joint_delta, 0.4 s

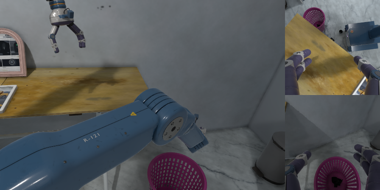R joints 100 20 57 107 -32 -44, 811 -336 729, 82 27 -51, 31 -95 0, 100, tips 0 -59 145, 12 58 146, -12 58 146. L joints 144 6 62 15 -85 -15, 613 200 1038, -6 -34 -94, -99 17 0, 100, tips 0 59 145, 12 -58 147, -12 -58 146. Torso joints 586. Camera 89 -451 1316, 75 40 -53, 52 -85 10

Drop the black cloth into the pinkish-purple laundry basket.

R492498496507497495501t500500500i500500501m500501500 L499500509500510497501t500500500i500499499m500499500 T510
